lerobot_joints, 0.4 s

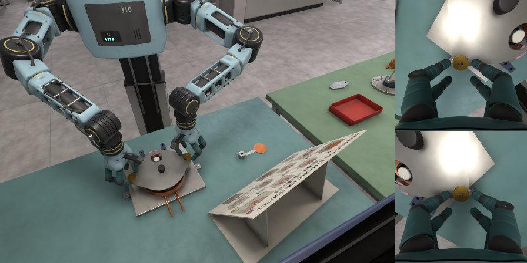R joints 88 4 -113 60 100 -69 80, 536 -12 946, 0 0 -100, 90 -43 0, 37, tips 19 -26 131, 19 26 131, -19 25 131, -19 -26 131. L joints 69 48 -86 101 -106 81 -69, 466 199 947, 0 0 -100, -53 -85 0, 36, tips 19 26 131, 19 -26 131, -19 -25 131, -19 26 131. Torso joints 807. Base. Camera 955 197 1555, -69 5 -72, 11 99 -3
{"right_j1.pos": 87.8, "right_j2.pos": 4.1, "right_j3.pos": -113.0, "right_j4.pos": 60.2, "right_j5.pos": 100.0, "right_j6.pos": -68.6, "right_j7.pos": 80.4, "right_grip.pos": 33, "right_thumb_x.pos": 18.9, "right_thumb_y.pos": -26.3, "right_thumb_z.pos": 130.7, "right_index_x.pos": 18.6, "right_index_y.pos": 26.5, "right_index_z.pos": 131.1, "right_middle_x.pos": -18.6, "right_middle_y.pos": 25.4, "right_middle_z.pos": 130.6, "right_ring_x.pos": -18.6, "right_ring_y.pos": -25.6, "right_ring_z.pos": 131.2, "left_j1.pos": 68.9, "left_j2.pos": 48.2, "left_j3.pos": -85.8, "left_j4.pos": 100.7, "left_j5.pos": -106.3, "left_j6.pos": 81.1, "left_j7.pos": -68.7, "left_grip.pos": 32, "left_thumb_x.pos": 18.9, "left_thumb_y.pos": 25.9, "left_thumb_z.pos": 131.0, "left_index_x.pos": 18.6, "left_index_y.pos": -26.1, "left_index_z.pos": 130.8, "left_middle_x.pos": -18.6, "left_middle_y.pos": -25.5, "left_middle_z.pos": 131.0, "left_ring_x.pos": -18.6, "left_ring_y.pos": 25.7, "left_ring_z.pos": 130.9, "t1.pos": 806.5, "forward.pos": 0.0, "left.pos": 0.0, "turn_left.pos": 0.0}

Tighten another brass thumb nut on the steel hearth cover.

{"right_j1.pos": 85.8, "right_j2.pos": 1.0, "right_j3.pos": -110.8, "right_j4.pos": 51.7, "right_j5.pos": 99.9, "right_j6.pos": -70.7, "right_j7.pos": 15.2, "right_grip.pos": 32, "right_thumb_x.pos": 18.9, "right_thumb_y.pos": -26.1, "right_thumb_z.pos": 130.6, "right_index_x.pos": 18.6, "right_index_y.pos": 26.1, "right_index_z.pos": 131.0, "right_middle_x.pos": -18.6, "right_middle_y.pos": 25.8, "right_middle_z.pos": 130.7, "right_ring_x.pos": -18.6, "right_ring_y.pos": -25.4, "right_ring_z.pos": 130.5, "left_j1.pos": 65.3, "left_j2.pos": 45.1, "left_j3.pos": -81.1, "left_j4.pos": 100.3, "left_j5.pos": -108.7, "left_j6.pos": 84.4, "left_j7.pos": -3.2, "left_grip.pos": 32, "left_thumb_x.pos": 18.9, "left_thumb_y.pos": 25.8, "left_thumb_z.pos": 131.1, "left_index_x.pos": 18.6, "left_index_y.pos": -25.8, "left_index_z.pos": 130.8, "left_middle_x.pos": -18.6, "left_middle_y.pos": -25.8, "left_middle_z.pos": 131.1, "left_ring_x.pos": -18.6, "left_ring_y.pos": 25.5, "left_ring_z.pos": 130.9, "t1.pos": 804.7, "forward.pos": 0.0, "left.pos": 0.2, "turn_left.pos": 0.0}
